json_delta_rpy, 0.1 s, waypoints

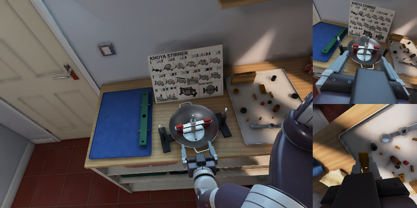R -104 -462 88, 0 -1 -100, 100 0 0, 25. L 379 -131 229, 29 -87 -40, -95 -32 0, 94. Base. Camera 338 150 937, 29 -52 -80, -95 -27 -18

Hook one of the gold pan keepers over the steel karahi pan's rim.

{"right": {"position": {"x": 38.5, "y": 10.8, "z": 40.0}, "rotation": {"roll": 0.4, "pitch": -0.3, "yaw": 10.1}, "grip": 0.00}, "left": {"position": {"x": 0.8, "y": 0.3, "z": -0.2}, "rotation": {"roll": 0.0, "pitch": 0.1, "yaw": 0.0}}, "base": {"forward": 0.1, "left": -0.1, "turn_left": 0.0}}
